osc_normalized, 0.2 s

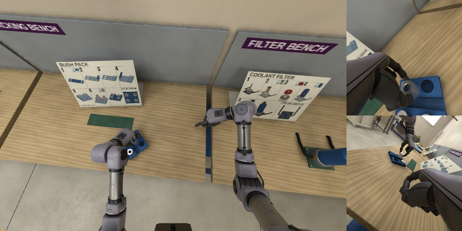R 439 -190 121, 0 18 -98, 0 98 18, 0, tips 33 78 94, 26 110 121, 5 40 64, -11 37 58, -27 36 54. L 358 226 81, 0 -1 -100, -92 39 0, 17, tips 14 -23 124, 22 -65 125, 5 -45 62, -12 -43 55, -28 -40 51. Base. Head 0 69. Camera 216 0 831, 36 0 -93, 0 -100 0

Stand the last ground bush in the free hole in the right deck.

[0.000, 0.000, 0.000, 0.000, 0.000, 0.000, 1.00, 0.000, 0.000, 0.000, 0.000, 0.000, 0.000, 0.000, 0.000, 0.000, 0.000, 0.000, 0.000, 0.000, 0.000, 0.000, -0.055, -0.142, -0.065, 0.006, 0.002, -0.055, 0.97, 0.000, 0.000, 0.000, 0.000, 0.000, 0.000, 0.000, 0.000, 0.000, 0.000, 0.000, 0.000, 0.000, 0.000, 0.000, 0.000, 0.000, 0.000, 0.000, 0.000]
